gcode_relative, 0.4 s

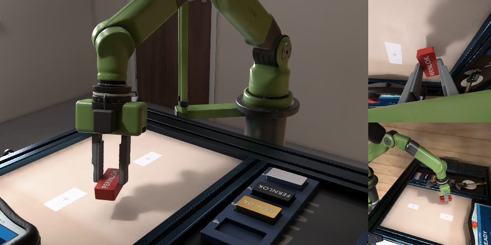R 400 -410 55, 24 -7 -97, 31 95 0, 33. Camera 1041 -376 431, -91 13 -39, 14 99 0

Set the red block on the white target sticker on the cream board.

G91 G1 X-26.9 Y-49.5 Z-9.1 A-0.2 B-0.1 C-16.1 S0.0
